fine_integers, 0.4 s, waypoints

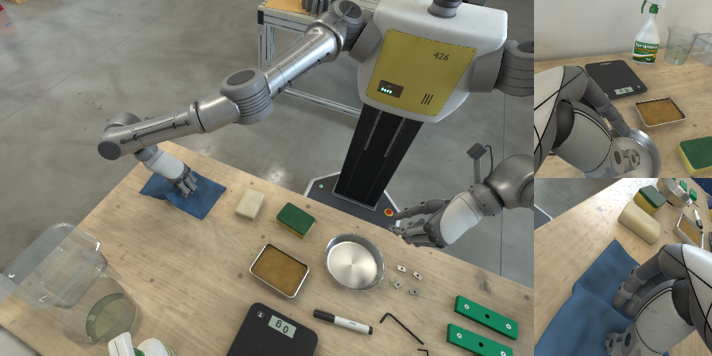R 594 -505 17, 0 0 -100, -5 100 0, 29, tips 15 27 134, 25 72 135, 7 72 135, -11 69 131. L 547 72 191, -9 -64 -76, -99 14 0, 8, tips 16 -33 134, 17 -68 136, 7 -47 80, -11 -43 71. Camera 948 -49 759, -54 -26 -80, -44 90 1
59390,-50503,1669,708,-31371,25,2864,1472,2715,13410,2486,7234,13548,664,7164,13480,-1090,6872,13128,54698,7195,19062,16733,-19193,6137,818,1569,-3310,13407,1686,-6797,13567,718,-4698,7990,-1071,-4320,7101

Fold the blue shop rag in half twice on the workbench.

59317,-50528,1278,703,-31367,66,1559,1599,3386,13419,2482,6461,13552,664,6506,13580,-1088,6052,13132,54728,7186,19055,16737,-19195,6134,848,1520,-3324,13403,1641,-6783,13520,714,-4707,7973,-1074,-4367,7063
